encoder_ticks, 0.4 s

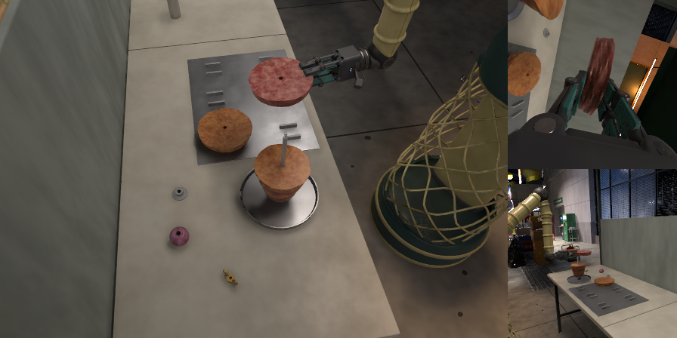R joints 131 -3 -4 135 10 90 -85, 715 -281 319, 98 -18 -5, 5 -1 100, 30. Torso joints 713. Base. Camera 1226 327 966, -28 -50 -82, -87 49 0
3534,2017,2004,3584,2156,3077,1084,30,713,0,0,2048

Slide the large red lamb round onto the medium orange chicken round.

3566,1976,2031,3533,2067,3015,1084,10,713,0,0,2048
